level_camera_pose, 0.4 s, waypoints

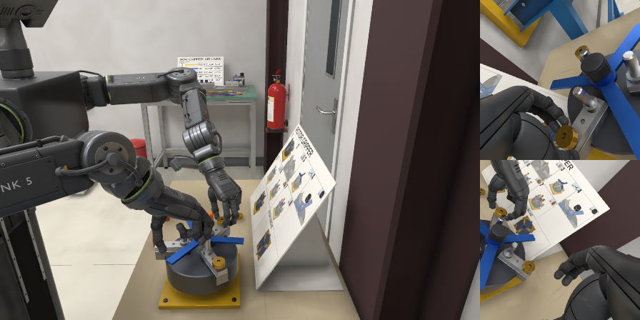R -100 332 456, 0 100 0, 90 0 44, 51, tips 13 7 104, 20 71 105, 5 71 105, -8 34 55, -18 33 50. L -47 425 674, 0 100 -1, -64 0 77, 29, tips 12 -18 105, 20 -59 105, 5 -60 105, -8 -34 55, -18 -33 50. Base. Camera 542, 0 38 93, 100 1 0
R475583364500600500590500544051t500500500i500500500m500500500r500500500l500500500 L488606418500600499436500577029t500500500i500500500m500500500r500500500l500500500 B500500500

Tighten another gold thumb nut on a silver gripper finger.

Rt499500500m500501499l501500499 L489606417500600499436500577029m501500500r500500499
